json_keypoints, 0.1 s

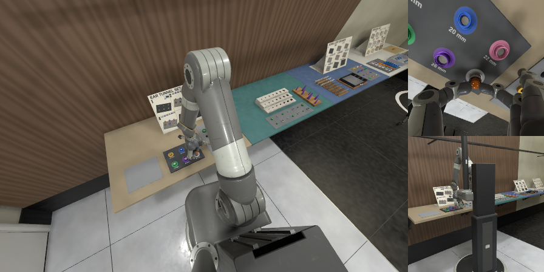R 449 62 42, -10 -12 -99, 71 -70 2, 13, tips 0 -20 158, 30 98 176, 0 16 160, -30 103 173. Base. Camera 10 137 871, 55 -16 -82, -28 -96 0
{"arm": {"points": [460.3, 76.9, 160.6, 436.8, 73.6, 41.8, 460.4, 50.4, 42.4], "thumb": [0.0, -20.3, 158.3], "index": [30.3, 97.9, 175.6], "middle": [0.0, 16.1, 160.3], "ring": [-30.3, 103.4, 173.1]}, "base": [0.0, 0.0, 0.000]}

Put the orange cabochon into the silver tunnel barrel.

{"arm": {"points": [461.8, 78.6, 159.5, 443.0, 70.7, 40.9, 457.3, 56.7, 41.2], "thumb": [0.0, -16.6, 156.5], "index": [30.3, 97.8, 175.7], "middle": [0.0, 10.2, 157.6], "ring": [-30.3, 109.0, 168.8]}}
